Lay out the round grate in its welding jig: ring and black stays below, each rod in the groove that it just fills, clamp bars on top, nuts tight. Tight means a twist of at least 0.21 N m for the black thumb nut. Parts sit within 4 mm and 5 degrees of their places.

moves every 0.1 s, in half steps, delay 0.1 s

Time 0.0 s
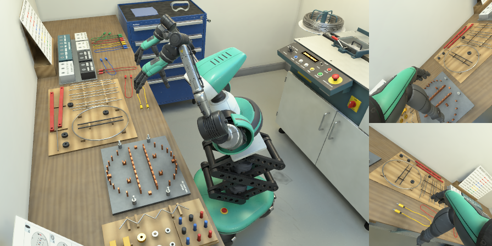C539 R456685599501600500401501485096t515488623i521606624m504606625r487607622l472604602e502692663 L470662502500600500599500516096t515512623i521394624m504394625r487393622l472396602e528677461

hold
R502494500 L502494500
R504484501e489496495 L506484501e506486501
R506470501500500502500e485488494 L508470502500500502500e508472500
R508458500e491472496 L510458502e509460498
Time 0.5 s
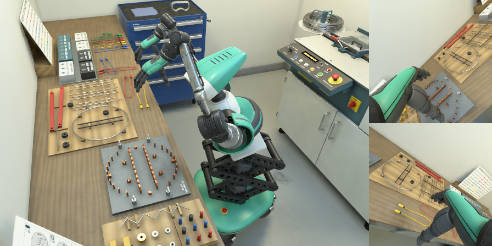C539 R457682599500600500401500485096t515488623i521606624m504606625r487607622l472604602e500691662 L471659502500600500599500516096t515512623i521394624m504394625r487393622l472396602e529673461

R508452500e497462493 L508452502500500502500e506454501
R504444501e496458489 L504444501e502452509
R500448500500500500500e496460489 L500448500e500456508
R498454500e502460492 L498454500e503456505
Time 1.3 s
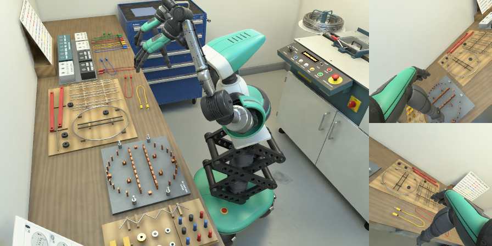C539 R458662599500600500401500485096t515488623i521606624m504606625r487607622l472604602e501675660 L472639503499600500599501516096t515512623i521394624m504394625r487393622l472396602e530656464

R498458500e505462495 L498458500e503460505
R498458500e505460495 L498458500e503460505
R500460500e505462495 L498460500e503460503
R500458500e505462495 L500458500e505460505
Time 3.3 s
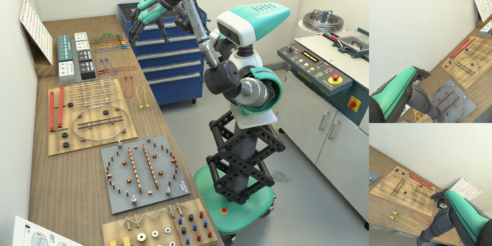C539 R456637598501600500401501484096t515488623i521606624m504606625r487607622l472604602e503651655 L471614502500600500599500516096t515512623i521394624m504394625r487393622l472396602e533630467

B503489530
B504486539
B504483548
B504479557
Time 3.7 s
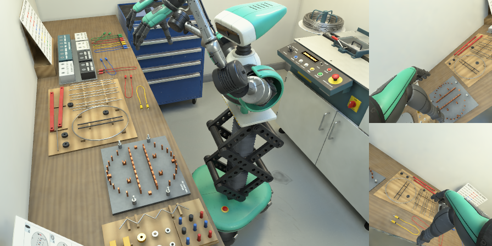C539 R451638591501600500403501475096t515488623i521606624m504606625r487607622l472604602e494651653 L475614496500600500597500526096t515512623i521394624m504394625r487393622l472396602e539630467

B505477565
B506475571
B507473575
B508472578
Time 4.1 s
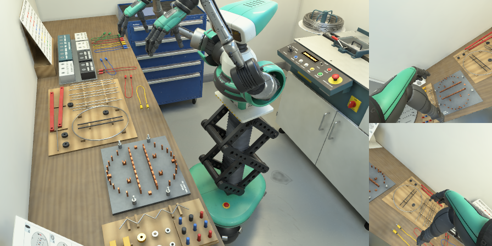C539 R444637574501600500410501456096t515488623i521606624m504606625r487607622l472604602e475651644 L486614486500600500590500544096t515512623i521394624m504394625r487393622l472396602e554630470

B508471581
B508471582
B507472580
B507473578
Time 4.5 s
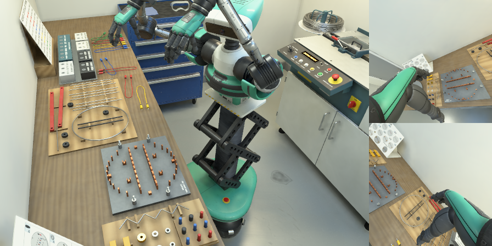C539 R439638550501600501425501434096t515488623i521606624m504606625r487607622l472604602e448651623 L503614477500600500575500567096t515512623i521394624m504394625r487393622l472396602e575630480

B507473575
B506475570
B505477563
B505480556
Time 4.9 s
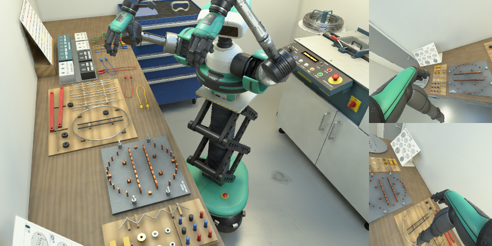C539 R440638533501600501439501421096t515488623i521606624m504606625r487607622l472604602e436651608 L517614473500600500561500579096t515512623i521394624m504394625r487393622l472396602e585630488

B504483548
B503486539
L502500499 B502489529
B502493519
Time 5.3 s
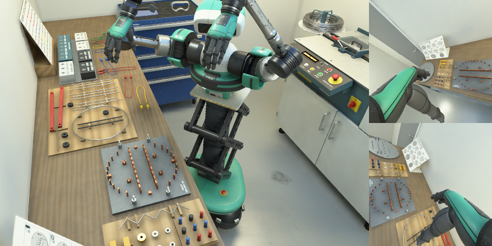C539 R443637521500600501450501413096t515488623i521606624m504606625r487607622l472604602e428651594 L527614471500600500549500587096t515512623i521394624m504394625r487393622l472396602e593630497

hold
hold
hold
hold
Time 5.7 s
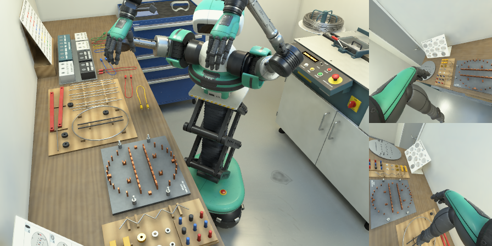C539 R443637519501600501452501412096t515488623i521606624m504606625r487607622l472604602e427651590 L528614471500600500547500588096t515512623i521394624m504394625r487393622l472396602e594630499

hold
hold
hold
hold
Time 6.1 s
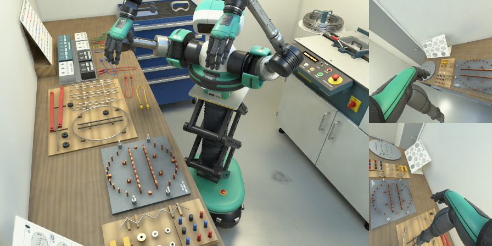C539 R443637519500600501452501412096t515488623i521606624m504606625r487607622l472604602e427651590 L528614471500600500548500588096t515512623i521394624m504394625r487393622l472396602e594630499

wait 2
Li498500500m500512501r500507501l500501501
Li496500500m500543488r500533498l502518507
Li495500500m502559464r502562474l505549500
Li496500500m502546454r502556453l507563475
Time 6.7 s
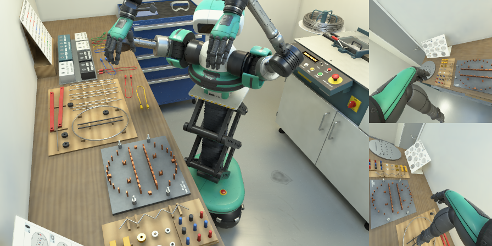C539 R443637519500600501452501412096t515488623i521606624m504606625r487607622l472604602e427651590 L528614471500600500548500588089t515512623i518395624m504422621r487414622l473405607e594630499

Lm502522464r503533451l505545455
Lr502508471l503518458
Lm500502493
Lm500500495l501500496
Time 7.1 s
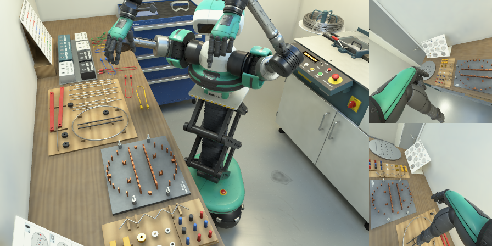C539 R443637519500600501452501412096t515488623i521606624m504606625r487607622l472604602e427651590 L528614471500600500548500588072t515512623i515395624m506457578r490460571l478461564e594630499

Rm500499500 Lr500499496l501500497
Ri498500500m500488501r500494501l500499500
Ri496500500m500457488r500467498l502482507
Ri495500500m502442464r502438474l505451500
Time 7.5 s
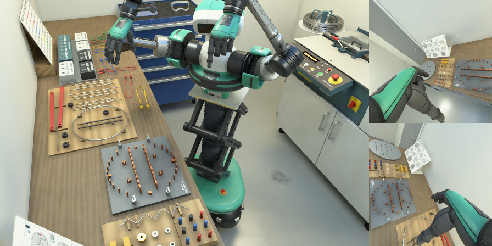C539 R443637519500600501452501412096t515488623i521606624m504604626r487606622l472604602e427651590 L528614471500600500548500588072t515512623i515395624m506456574r490460568l479461561e594630499

Ri496500500m502454454r502443453l507437475 Lr500500499
Rm502478464r503467451l505454453
Rr502492471l503482460
Rm500498493l500499479
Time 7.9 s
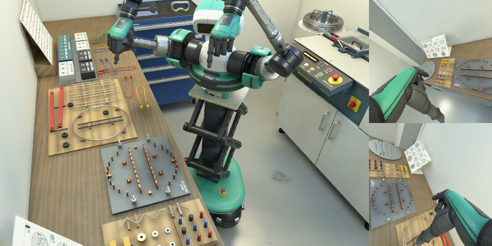C539 R443637519500600501452501412072t515488623i516605624m506544580r490540575l478538572e427651590 L528614471500600500548500588072t515512623i515395624m506456574r490460566l479461560e594630499

Rm500500495l501500496
R496506501500502500500t500505501i500490501r500501495l501501496 L497504503500502500500t500495501i500510501
R487518505498508500500t500510501i500485501e492504525 L488516507500506502500t500490501i500515501e511502498
R471538512499516498500t500511501i500484497l500501498e484506552 L474532516500510502500t500489501i500516497e523504499
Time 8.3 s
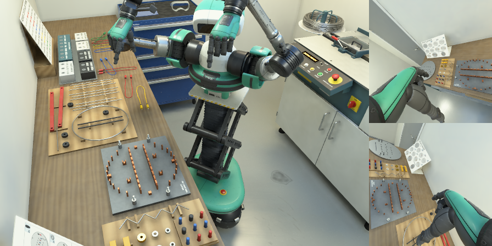C539 R443638519500600501451501413066t515490624i515600625m506544574r490540568l479539561e426651592 L528615472500600500549500587066t515510624i515400625m506456574r490460566l479461560e595630499

R453560518497524497500t500511500i500487489r500500499e480512576 L458552529499516504500t500489500i500513489e529506499
R439576523495530497500t500511495i501487483e481522584 L444568536501522504500t500489495i501513483e528514494
R434586526495534497500t500512487i501489486e484536576 L440578537501526504500t500488487i501511486e515524487
R433588523495534497500t501512483i501490492e487544567 L438578539503526507500t501488483i501510492
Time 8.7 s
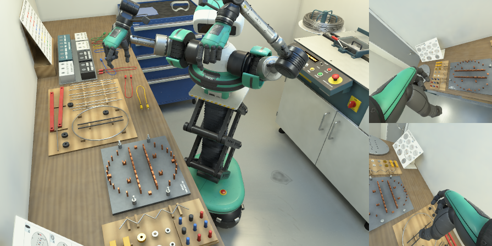C539 R434650522502600498438500422044t515503624i516581615m506544574r490540566l479539560e423654605 L520625477498600500558501582044t515497624i516418615m506456574r490460566l479461560e600631498

R433590522495536497500t501509486i501490498e492542562 L438582539503526507500t501491486i501510498
R435588522492536498500t501511493i501488500e496532561 L438580537503526507500t501489493i501512500
R435588524494534499500t501511498i501490501 L438580539501526504500t501489498i501510501e479546475
R435586524494534499500t501512499i501495500 L437578541501526504500t501488499i501505500e475548476
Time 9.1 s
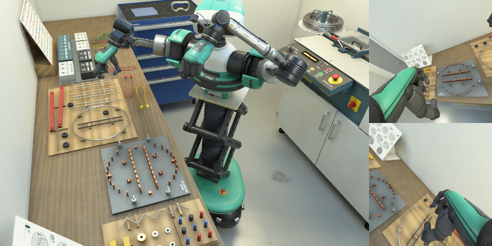C539 R418672527503600492417498444021t517519607i517567608m506544574r490540566l479539560e421664622 L504644486494600502574503568021t517481607i517433608m506456574r490460566l479461560e598641493

R435588524494536499500t501509500i501497500 L437578541503526507500t501491500i501503500e476544480
R435590524494536501500i500498500 L438580539503526507500i500502500e475540484
R435586522494534501500t500502500i500498499 L438578537503526505500t500498500i500502499e472534487
R435586522494534501500t500502497i501492496m500500499r500500498l500500498 L438578537503526505500t500498497i501508496m500500498r500500498l500499499e470538487
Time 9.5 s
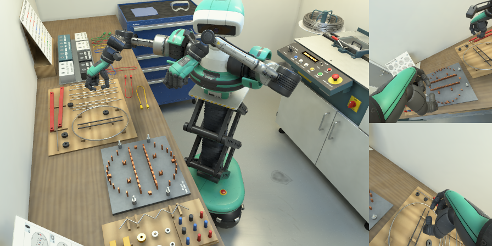C539 R406689532501599488407497464009t518529607i518563608m506544574r490540566l479539560e422668628 L492659493491600504584505554009t518471607i518437608m506456574r490460566l479461560e593648490

R435588524494536501500t500500499i500499500m500500501r499500500l500499500e501506513 L438580537503526505500t500500499i500501500m500500501r499500500l500499500e465540490
R435588524493536503500t500502499i500498499m501500500e505514513 L438578539503526507500t500498499i500502499m500500501e464540494
R435588524493536503500t501508498i501495498m500500498r500500498l500500499 L438582539503526505500t501492498i501505498m500500498r500500498l500500498e461546493
R435584524493534503500t500501501i500502501m500500501r500500501l500501500 L438580539503526505500t500499501i500498501m500500501r500500501l500501500e458544496
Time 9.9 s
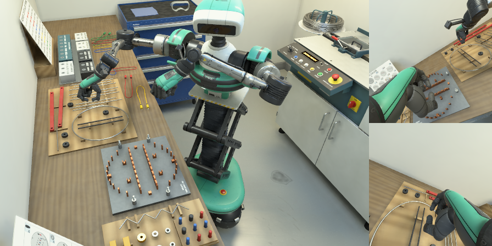C539 R390710537496599483400495493005t518531605i518559607m506543574r490540566l478539559e423672633 L477678503489599508593507535005t518469605i518440607m506457574r490460566l479460559e583658487

R431574523493534504500m500500501 L436578537505526505500m500500501e451544501
R437564522495530503500l501500501 L436578537505526505500e452546503
R451544517496522501500i499502501 L438580537503526505500i499498501
R464526512498514501500 L438580537503524505500
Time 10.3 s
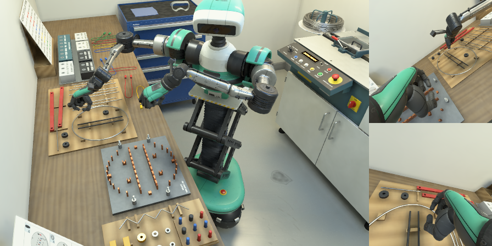C539 R377724542491598481401494514005t518532606i518561608m506543574r490540566l478539559e423673632 L465693510489598513598509518005t518468606i518439608m506457574r490460566l478461559e575665488

R477514509500508502500 L438580537503524505500
R488508506500504502500 L436578537503526505500e442540521
R493504503 L436578537505526503500e440536527
R495502503 L434574536505524503500e437542535
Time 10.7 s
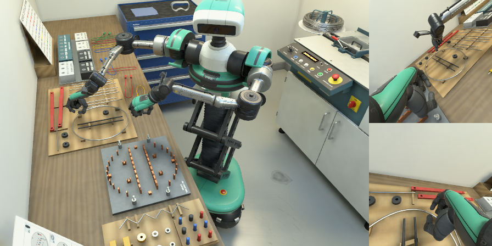C539 R371729544489597480403493522005t518532606i518561608m507543574r490540566l479539559e422674631 L450712519489598519599511497005t518468606i518438608m506457575r490460566l478461559e559677493

L436566537503522505500e435544542
L443554532501520504500e441534542
L457536525501514502500e453512534
L472526516502508500500e468502523
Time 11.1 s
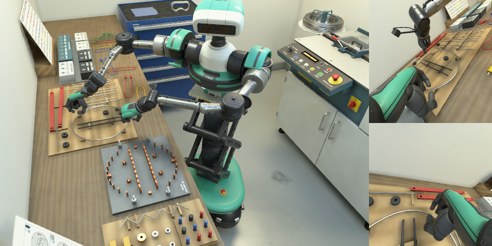C539 R370729544489597480403493522005t518532606i518561608m507543574r490540566l479539559e422674631 L438724526491597523598513483005t518468606i518438608m506457575r490460567l478461559e549683500

L482512508501506502500e480500516
L488508506
L493504503
L497502503
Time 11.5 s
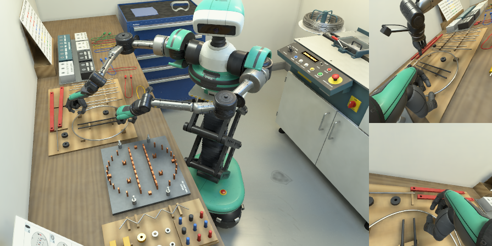C539 R371729544489597480403493521005t518532606i518561608m507543574r490540566l479539559e422674631 L433729529491597524597514478005t518468606i518438608m506457575r490460567l478461559e544684504

hold
L500500500
hold
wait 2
R494508507 L499508506
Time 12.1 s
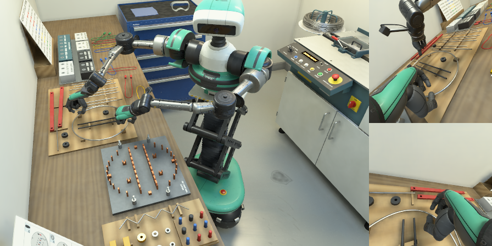C539 R371729544489597480403493521005t518532606i518561608m507543574r490540566l479539559e422674631 L433729529491597524597514478005t518468606i518438608m506457575r490460567l478461559e543684504

R487518513 L497520512
R481532520500502500500 L494532515
R479540522 L494538515
R486538515 L496536509
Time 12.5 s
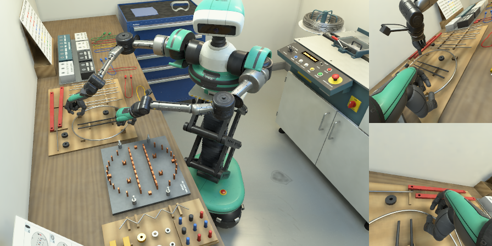C539 R367735547489597480403493522005t518532606i518561608m507543574r490540566l479539559e423675632 L432735532492597524597514478005t518468606i518438608m506457575r490460567l478461559e542687506

R496530507 L499526504
R500520502 L500518500
R500512500 L502512500
R500508500 L500506500
